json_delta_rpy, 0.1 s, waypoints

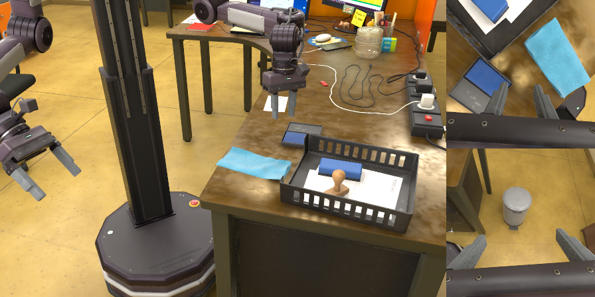R 448 -293 912, 56 41 -72, 74 -64 21, 110. L 379 319 879, 10 -5 -99, -12 -99 3, 40. Camera 1209 -262 1403, -76 36 -54, 45 89 -4

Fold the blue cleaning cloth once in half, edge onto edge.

{"right": {"position": {"x": 0.7, "y": -0.2, "z": -0.3}, "rotation": {"roll": -0.1, "pitch": 0.1, "yaw": -0.3}}, "left": {"position": {"x": -37.4, "y": 5.6, "z": 24.3}, "rotation": {"roll": 5.8, "pitch": -3.5, "yaw": 0.3}}}
